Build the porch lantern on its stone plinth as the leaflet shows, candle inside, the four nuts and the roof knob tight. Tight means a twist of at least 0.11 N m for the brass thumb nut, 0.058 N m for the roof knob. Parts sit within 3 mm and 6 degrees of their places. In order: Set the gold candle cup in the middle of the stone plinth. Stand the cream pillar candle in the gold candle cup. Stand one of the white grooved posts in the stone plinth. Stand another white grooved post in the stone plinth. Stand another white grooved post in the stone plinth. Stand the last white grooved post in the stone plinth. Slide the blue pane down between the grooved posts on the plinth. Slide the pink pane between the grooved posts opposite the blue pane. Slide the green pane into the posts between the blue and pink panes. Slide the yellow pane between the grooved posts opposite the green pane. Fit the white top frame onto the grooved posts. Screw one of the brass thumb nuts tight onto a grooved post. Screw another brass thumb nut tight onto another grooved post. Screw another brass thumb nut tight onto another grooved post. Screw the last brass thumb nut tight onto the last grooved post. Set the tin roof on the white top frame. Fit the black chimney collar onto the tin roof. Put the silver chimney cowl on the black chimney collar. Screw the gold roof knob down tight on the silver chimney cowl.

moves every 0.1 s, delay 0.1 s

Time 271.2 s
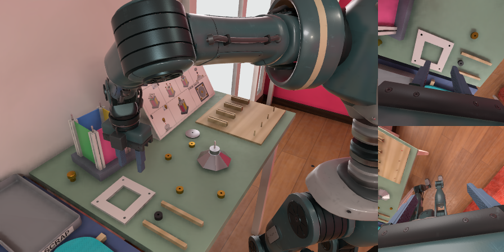C534 R646560476500600500599500515110e711538459 L464626388500600500590500456046e490527333

L503526486500508500500e497507502
L502523490500506500500e495507504
L501520495e493507506
L500518499e492507508
L500517501e492507508
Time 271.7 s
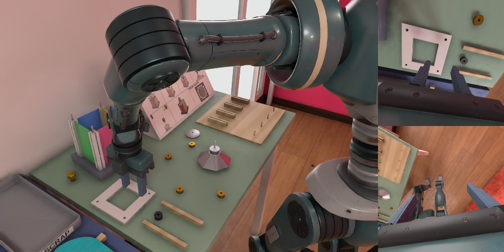C534 R645560476500600500599500515110e711538459 L465639382500600500584500446046e488530335

L500515500e493507507
L500513500e494506507
L501513499e494505508
L501511499e495505506
L500509500e496505505
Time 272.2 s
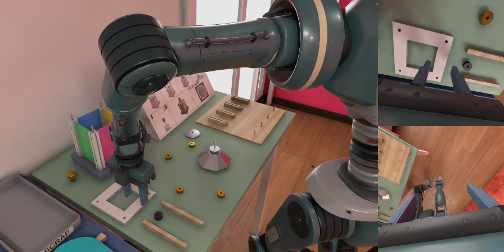C534 R646560476500600500599500515110e711539459 L466648382500600500584500446046e484533339

L500507500
L500504500
hold
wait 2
L500501500
L500502500500500500503
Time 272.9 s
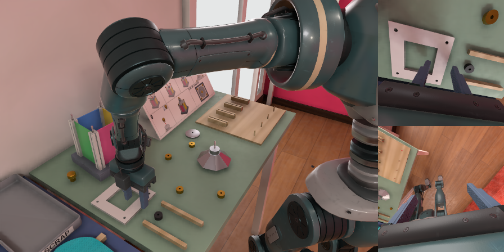C534 R646560476500600500599500515110e711539459 L465650382500600500584500446046e483535341

L500503501
L500504501500500500496
L500504500
L500504500500500500497
L500504500
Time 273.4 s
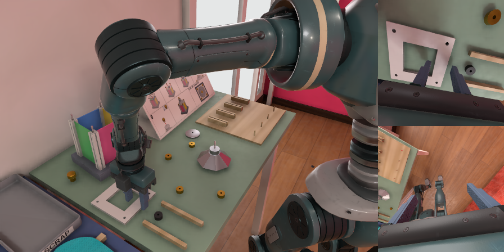C534 R645560476500600500599500515110e711539459 L465652382500600500584500446044e482536342

L499504500
L499505500
L500505500
L501504500
L500504500500500500503
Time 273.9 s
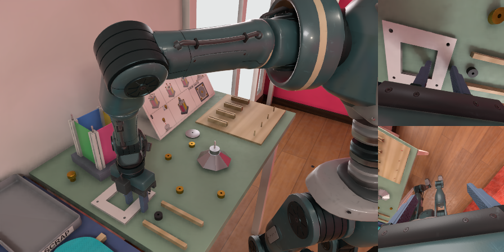C534 R645560476500600500599500515110e711539459 L465654382500600500584500446042e481537344

L500503500
L500503500
L500503500500500500495
hold
hold
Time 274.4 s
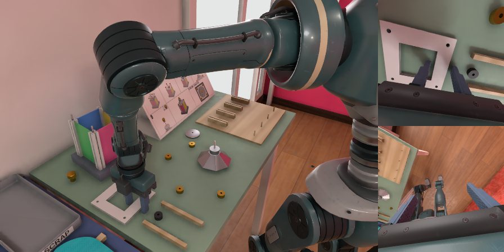C534 R646560476500600500599500515110e711539459 L465655382500600500584500446042e480537345

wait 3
L499503499500500500493
hold
hold
L499503500
L499503500500500500476
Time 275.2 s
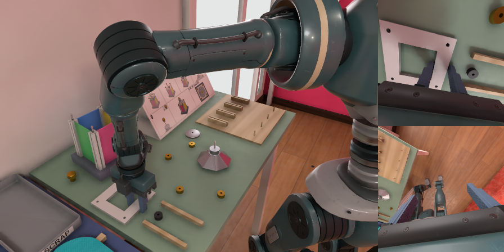C534 R646561476500600500599500515110e711539459 L465655382500600500584500446034e480537345

hold
hold
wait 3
L499502500
L499500500
L499498500
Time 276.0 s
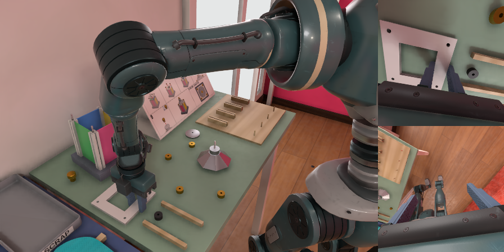C534 R646560476500600500599500515110e711539459 L465655382500600500584500446027e480537345

L499496500
L500494500
L501494500
L501494499
L500494499e505499492
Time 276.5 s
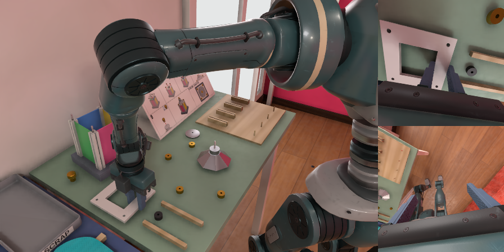C534 R646560476500600500599500515110e711539459 L465653382500600500584500446027e481536343

L500494500
L500495501
L500496500
L500497500
hold
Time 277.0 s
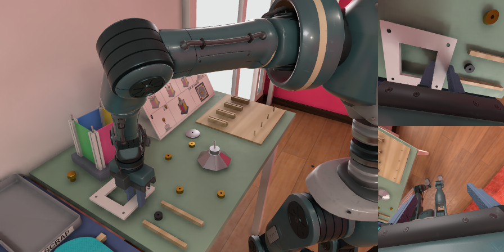C534 R645560476500600500599500515110e711539459 L465650382500600500584500446027e483535341

hold
hold
L501493500
L502485500
L502479500
L502476500
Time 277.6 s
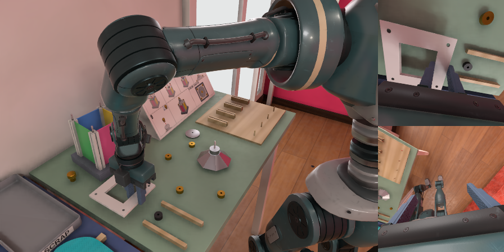C534 R645560476500600500599500515110e711539459 L466646382500600500584500446027e484533339

L503474502
L503474503e512491488
L503474504e512493489
L502474504e511491491
L502475504e509491493
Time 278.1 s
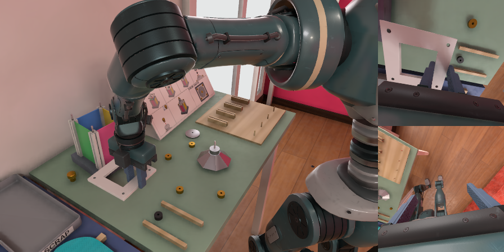C534 R646560476500600500599500515110e711539459 L467632383500600500584500446027e491527333

L503475506e508492494
L503474508e508493495
L503472509e507493495
L503473510e505494497
L502475512
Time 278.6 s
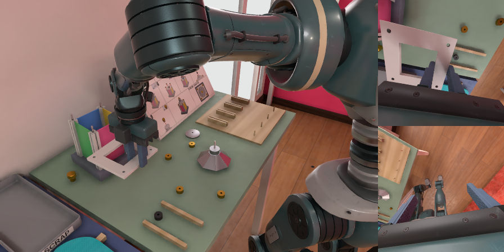C534 R646560476500600500599500515110e711538459 L469617387500600500584500446027e496523329

L501479513
L500482514500501500500
L496486517500502500500
L492488520500503500500
L487489525500505500500
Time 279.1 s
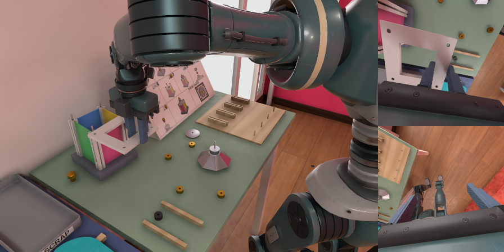C534 R646560476500600500599500515110e711538459 L469606395500600500583500445027e494521331

L483490527500506500500e481511518
L481493527500505500500
L480496525501504500500
L480499522
L480501520
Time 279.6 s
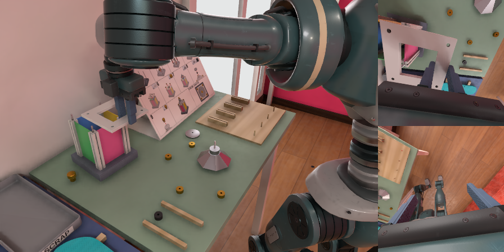C534 R645560476500600500599500515110e711539459 L460601409501600500578499437027e484526341

L479502520
L478502519
L480503517
L482503515
L486503511
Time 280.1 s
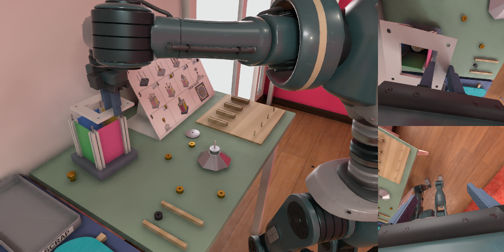C534 R645560476500600500599500515110e711539459 L448602419501600500578499437027e477531352

L490503507
L493503504
L495504503
L496505502
L497505502
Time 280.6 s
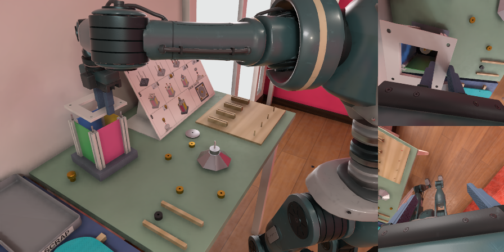C534 R646560476500600500599500515110e711539459 L443604423500600500578500437027e475533358

L498505502
L498505502
L499505501
L500503500
L500501499
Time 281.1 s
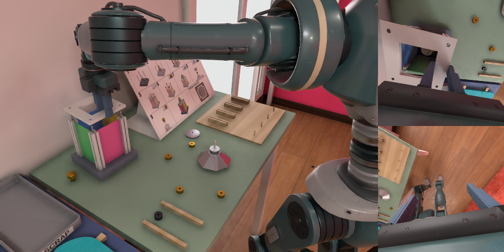C534 R645560476500600500599500515110e711539459 L441607424500600500578500437027e474534359

hold
L500500500
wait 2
L500501500
L500502500
L500502500
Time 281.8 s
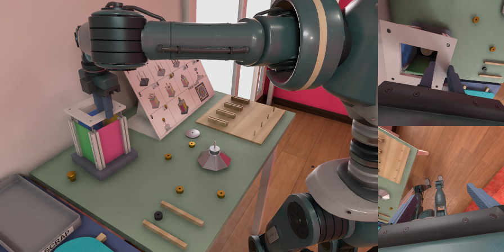C534 R646560476500600500599500515110e711539459 L441608424500600500578500437027e474534359

L500502501
L500503501
L500503500500501501500
L500503500
hold
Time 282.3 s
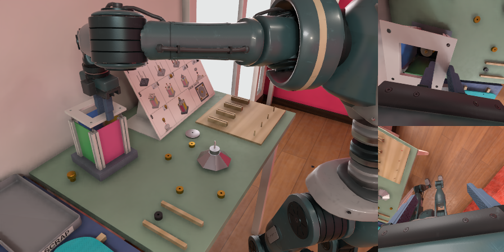C534 R645560476500600500599500515110e711539459 L441610424500600500577500436027e474534360

hold
hold
L500500499
L499501499
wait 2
L500501500
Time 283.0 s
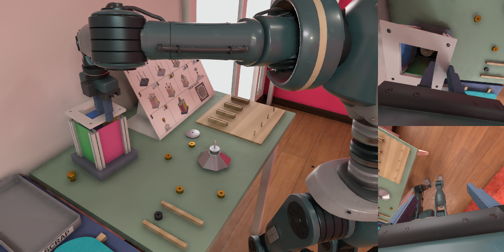C534 R645560476500600500599500515110e711539459 L441610424500600500577500436027e474534360

hold
L500501501
L500501501
L500502500
L500502500
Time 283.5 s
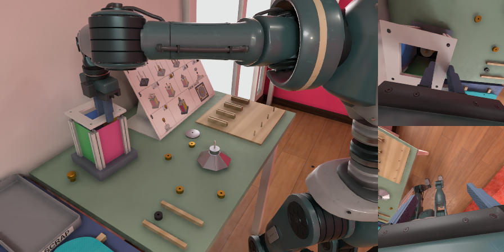C534 R646560476500600500599500515110e711539459 L441611424500600500577500436027e474535360

L500502500
L500502500
hold
L500501500
hold
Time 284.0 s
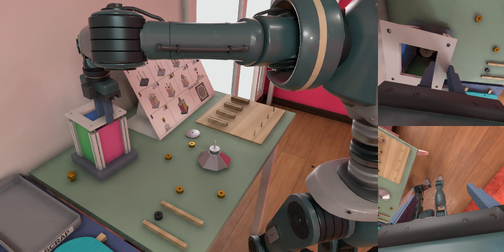C534 R645560476500600500599500515110e711539459 L441612424500600500577500436027e474535360

L500501500
hold
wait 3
L500501500
L500502500
L500502500
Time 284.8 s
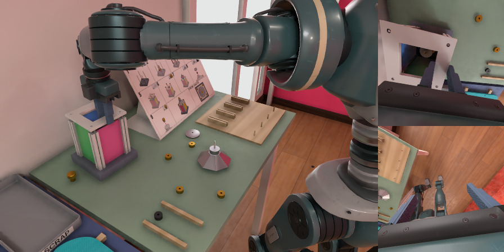C534 R646560476500600500599500515110e711539459 L441613424500600500577500436027e473535360

L500502500
L500502500
L501502500
L501502500
L500502500
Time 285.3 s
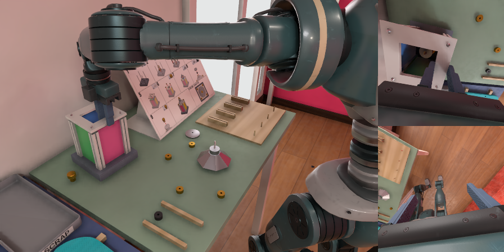C534 R645560476500600500599500515110e711539459 L441614424500600500577500436027e473535361

L500502500
L500503500
hold
L500502500
hold
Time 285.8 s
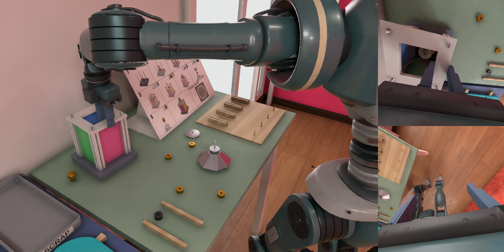C534 R645560476500600500599500515110e711539459 L441615424500600500577500436027e473535361

hold
L500500500500500500515
hold
hold
hold
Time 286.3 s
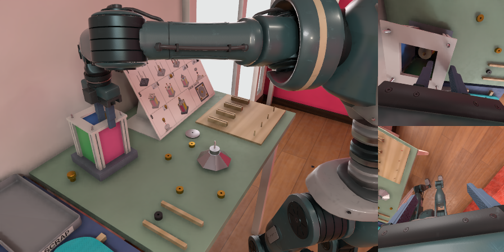C534 R645560476500600500599500515110e711539459 L441615424500600500577500436040e473535361

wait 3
L500499500
L500497500
L500495500
L500493500
L501490500500499500500
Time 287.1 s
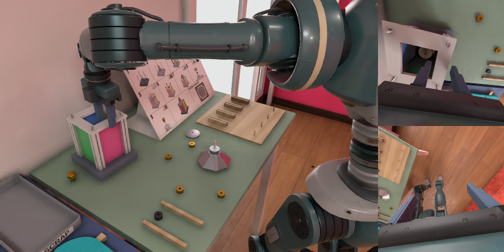C534 R646560476500600500599500515110e711539459 L441614424500600500577500436042e473535361

L503486499500496500500
L505484497500492500500
L506486496500492499500
L505490497500493499500e502501494
L502495499
